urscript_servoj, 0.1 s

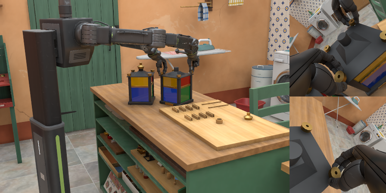R joints 84 35 -96 47 108 -46 -27, 702 -271 195, 0 -1 -100, 85 53 -1, 19, tips 13 24 105, 20 56 105, 5 55 105, -8 34 55, -18 32 50. L joints 80 -13 -94 63 45 -80 87, 559 -166 195, 0 -1 -100, -100 -10 0, 22, tips 12 -23 105, 21 -55 105, 5 -60 105, -8 -34 55, -18 -33 50. Torso joints 856. Base. Camera -747 -1564 572, 62 74 -26, 76 -65 -3
servoj([1.4634, 0.6097, -1.6671, 0.8249, 1.8869, -0.8010, -0.4776]) # right
rq_move(195) # right
set_thumb([0.013, 0.024, 0.105]) # right
set_index([0.020, 0.056, 0.105]) # right
set_middle([0.005, 0.055, 0.105]) # right
set_ring([-0.008, 0.034, 0.055]) # right
set_little([-0.018, 0.032, 0.050]) # right
servoj([1.4016, -0.2186, -1.6323, 1.0980, 0.7820, -1.3956, 1.5205]) # left
rq_move(185) # left
set_thumb([0.012, -0.023, 0.105]) # left
set_index([0.021, -0.055, 0.105]) # left
set_middle([0.005, -0.060, 0.105]) # left
set_ring([-0.008, -0.034, 0.055]) # left
set_little([-0.018, -0.033, 0.050]) # left
set_torso([0.856])
set_base([0.000, 0.000, 0.0000])

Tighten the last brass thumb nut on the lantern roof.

servoj([1.5402, 0.6452, -1.8282, 0.9899, 1.6647, -0.6854, 0.0515]) # right
rq_move(248) # right
set_thumb([0.013, 0.035, 0.101]) # right
set_index([0.019, 0.051, 0.104]) # right
set_middle([0.005, 0.053, 0.104]) # right
set_ring([-0.008, 0.034, 0.052]) # right
set_little([-0.018, 0.033, 0.048]) # right
servoj([1.4073, -0.1333, -1.6336, 1.1926, 0.8087, -1.2551, 1.3084]) # left
rq_move(238) # left
set_thumb([0.014, -0.032, 0.103]) # left
set_index([0.020, -0.054, 0.105]) # left
set_middle([0.005, -0.056, 0.104]) # left
set_base([0.000, 0.000, -0.0001])
